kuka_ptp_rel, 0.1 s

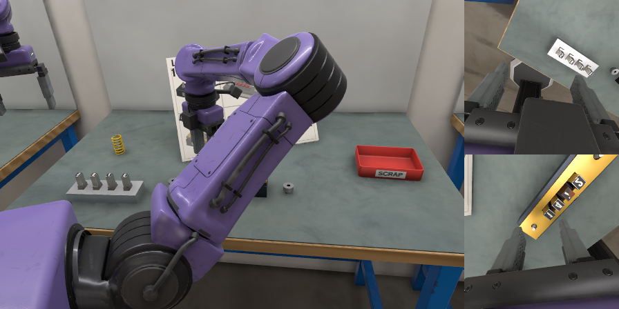R joints 169 50 9 105 -25 -92 -72, 455 -384 109, 0 0 -100, -89 -46 0, 50. L joints 138 -14 33 40 29 -120 73, 556 -6 249, 0 0 -100, 0 -100 0, 94. Torso joints 631. Camera -242 -290 519, 84 -19 -52, -25 -97 -5

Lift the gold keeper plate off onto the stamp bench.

R: PTP_REL {A1 0.21, A2 1.68, A3 0.49, A4 0.05, A5 -0.89, A6 -1.34, A7 4.18}
L: PTP_REL {A1 0.08, A2 0.02, A3 0.00, A4 0.14, A5 -0.03, A6 0.10, A7 -0.04}
